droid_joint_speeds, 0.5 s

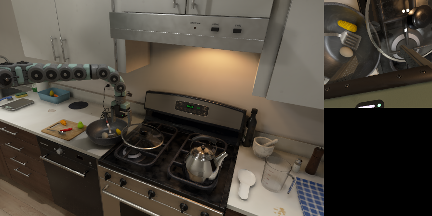R joints -9 29 28 0 2 -30 -48, 639 -350 1082, 0 0 -100, 0 -100 0, 110. Torso joints 550. Base. Camera -311 -1059 1739, 83 37 -42, 42 -90 4

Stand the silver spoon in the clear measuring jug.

[-0.01, 0.00, 0.01, 0.00, 0.00, 0.00, 0.00, 0.00, 0.000, -0.019, 0.032, 0.017]
